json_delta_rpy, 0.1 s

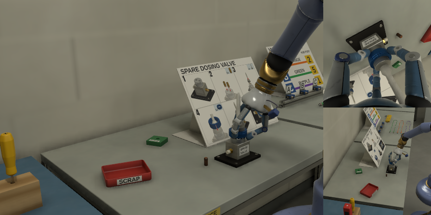R 373 -260 88, 40 13 -91, 87 27 42, 48, tips 0 -27 145, 31 16 146, -32 15 146. Camera 57 733 443, 50 -83 -25, -86 -51 -4

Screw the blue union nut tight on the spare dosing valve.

{"arm": {"position": {"x": -0.1, "y": 1.8, "z": -0.6}, "rotation": {"roll": -0.3, "pitch": 0.0, "yaw": -9.7}, "grip": 0.24}}
